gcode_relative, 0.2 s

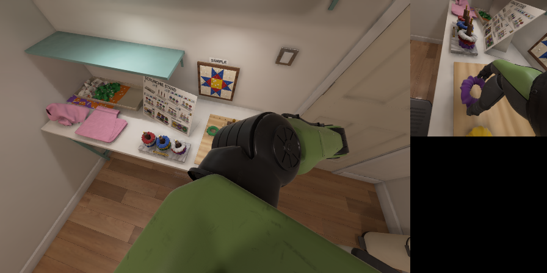R 165 -359 834, 0 21 -98, 97 -25 -5, 80, tips 15 -1 125, 23 94 126, 6 94 126, -10 42 56. Base. Head -58 60. Camera 85 -57 1611, 26 -42 -87, -85 -53 0

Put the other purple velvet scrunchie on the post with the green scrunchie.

G91 G1 X23.0 Y8.6 Z13.7 A-0.4 B0.7 C-2.1 S65.1
